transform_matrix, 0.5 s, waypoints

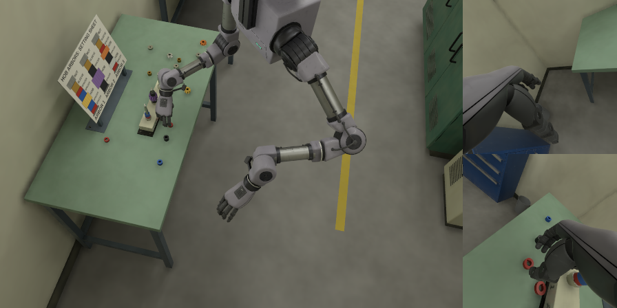R 387 -192 55, 0 0 -100, 63 77 0, 40, tips 14 19 124, 23 74 126, 5 74 125, -11 40 66, -27 37 59. L 408 432 305, 0 0 -100, -100 0 0, 96, tips 15 12 123, 26 -105 124, 5 -106 125, -16 -106 122, -40 -102 103. Base. Camera 750 895 1677, -28 -41 -87, -85 52 3
right matrix: -0.775 0.632 -0.002 0.387 0.632 0.775 0.002 -0.192 0.003 0.000 -1.000 0.055; gripper: 0.040; thumb: 0.014 0.019 0.124; index: 0.023 0.074 0.126; middle: 0.005 0.074 0.125; ring: -0.011 0.040 0.066; little: -0.027 0.037 0.059
left matrix: 0.000 -1.000 0.001 0.408 -1.000 0.000 0.001 0.432 -0.001 -0.001 -1.000 0.305; gripper: 0.096; thumb: 0.015 0.012 0.123; index: 0.026 -0.105 0.124; middle: 0.005 -0.106 0.125; ring: -0.016 -0.106 0.122; little: -0.040 -0.102 0.103
base: 0.000 0.000 0.000

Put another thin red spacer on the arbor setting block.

right matrix: -0.775 0.632 -0.002 0.386 0.632 0.775 0.001 -0.193 0.002 0.000 -1.000 0.014; gripper: 0.023; thumb: 0.015 0.027 0.124; index: 0.021 0.063 0.126; middle: 0.005 0.065 0.125; ring: -0.012 0.040 0.065
